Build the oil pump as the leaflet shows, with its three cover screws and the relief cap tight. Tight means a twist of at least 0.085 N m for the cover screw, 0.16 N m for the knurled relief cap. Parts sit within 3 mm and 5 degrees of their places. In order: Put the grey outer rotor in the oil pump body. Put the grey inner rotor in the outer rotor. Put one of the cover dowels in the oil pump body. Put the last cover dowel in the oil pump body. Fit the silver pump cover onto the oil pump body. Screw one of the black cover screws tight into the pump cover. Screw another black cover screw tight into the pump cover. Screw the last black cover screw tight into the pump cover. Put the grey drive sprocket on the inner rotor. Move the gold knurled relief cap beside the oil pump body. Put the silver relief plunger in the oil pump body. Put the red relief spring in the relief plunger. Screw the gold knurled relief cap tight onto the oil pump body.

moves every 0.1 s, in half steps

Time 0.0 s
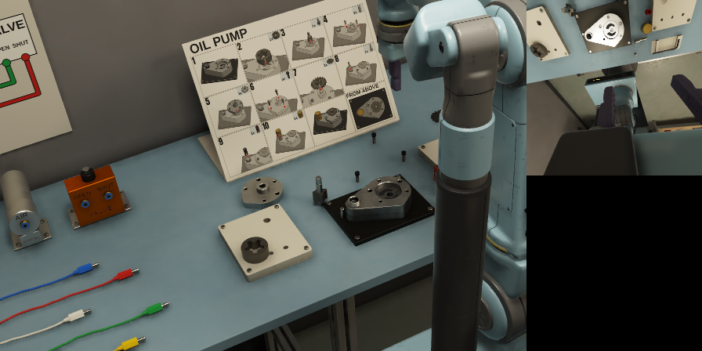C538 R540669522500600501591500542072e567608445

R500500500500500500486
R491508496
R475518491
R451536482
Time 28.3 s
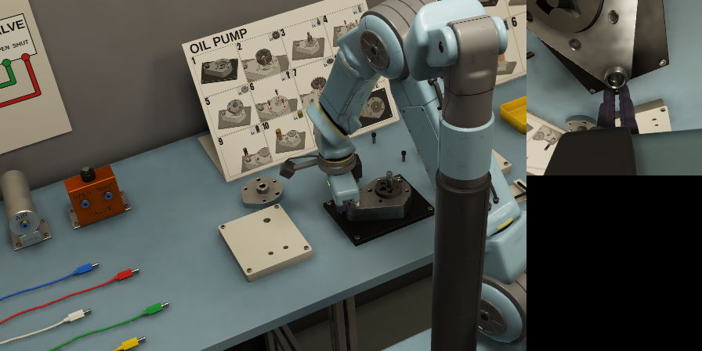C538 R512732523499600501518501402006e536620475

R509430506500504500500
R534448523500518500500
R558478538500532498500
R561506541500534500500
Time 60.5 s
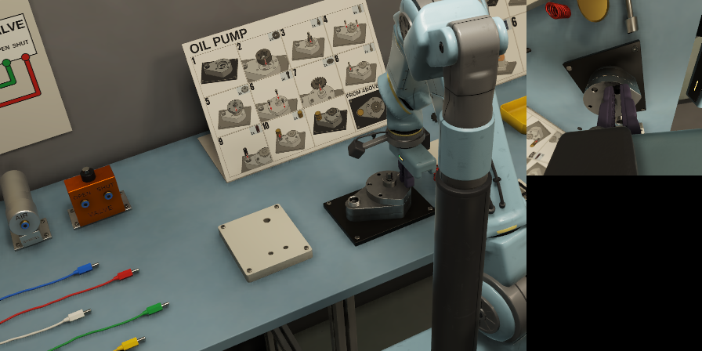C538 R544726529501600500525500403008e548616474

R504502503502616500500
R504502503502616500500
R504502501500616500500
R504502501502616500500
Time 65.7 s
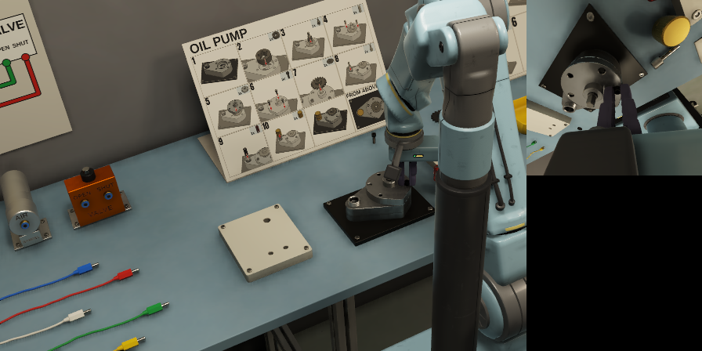C538 R543726529500600501599500488008e554615475

R501500504500610500500
R501500504500612500500
R501500504500610500500
R503500505500610500500
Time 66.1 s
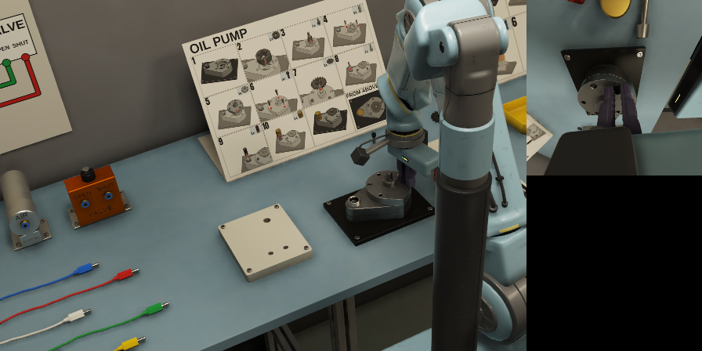C538 R544727529501600500548500412009e550616474

R504500503500614500500
R504500503502618500500
R504500503502618500500
R504500501500616500500
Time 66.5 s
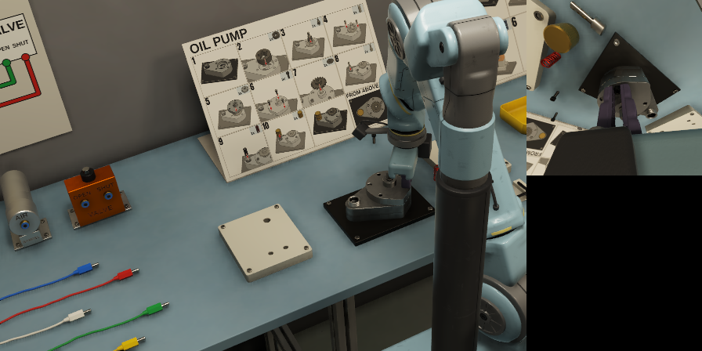C538 R545727529500600500462500408009e544616473

R504500501502616500500
R502500500502598500500
R502500502502552500500
R500500502500516500500
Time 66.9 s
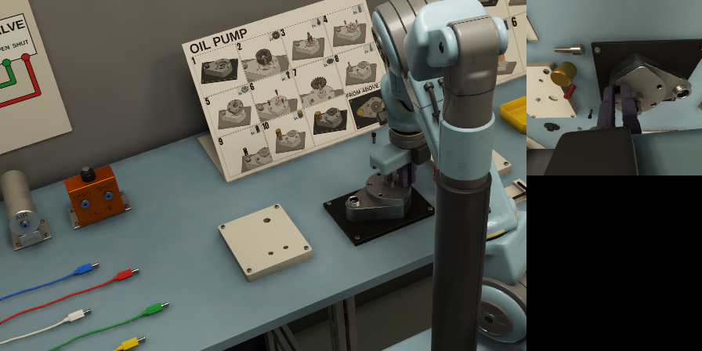C538 R545727529500600500418500442008e539617472

hold
hold
R499500504502498500510
R499500504502498500505
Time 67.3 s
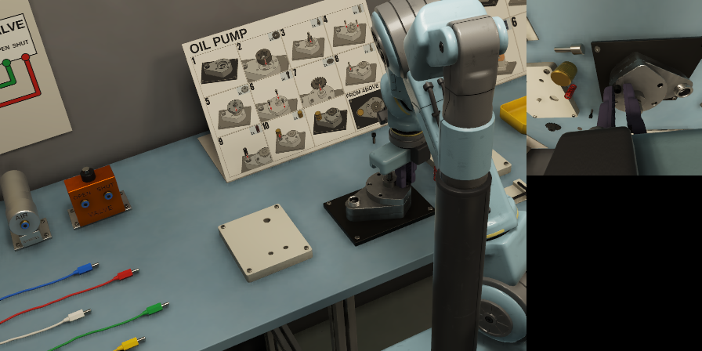C538 R545727529500600501418500443017e539618472

hold
hold
R502500500500482500500
R500500502500436500500
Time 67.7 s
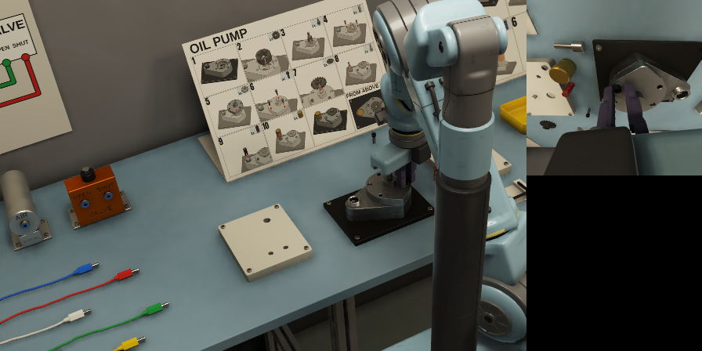C538 R545727529500600501425500433014e539617472

R499500506500398500500
R497500505500386500500
R494500501498384500500
R492500498498382500500
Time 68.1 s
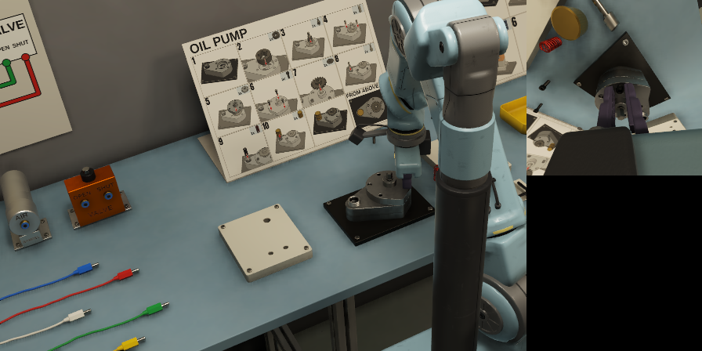C538 R544727530500600500503500400014e545616474

R494500499500384500500
R495500497500386500500
R495500495500388500500
R495500495500390500500
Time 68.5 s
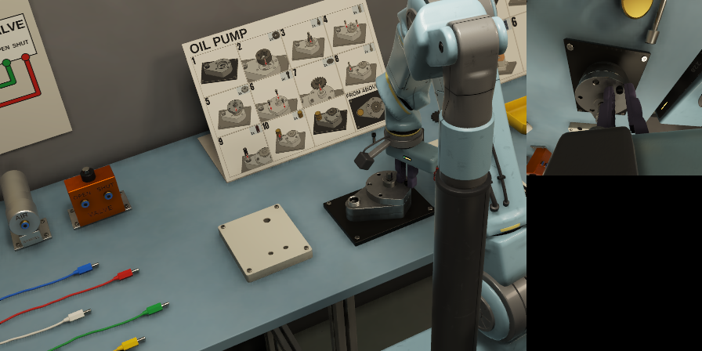C538 R543727530500600501579500438014e551616475

R497500493500390500500
R499500494500390500500
R499500494500390500500
R499500494500392500500
